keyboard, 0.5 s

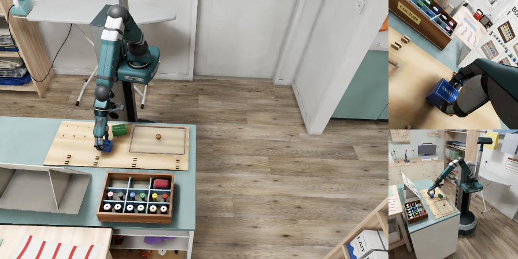R -365 1080 896, 0 100 -2, -19 -2 -98, 37, tips 15 20 124, 21 72 125, 4 73 126. Base. Camera 1133, 4 73 68, 100 -6 0

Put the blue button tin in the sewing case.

> d4 r23 w1 x15
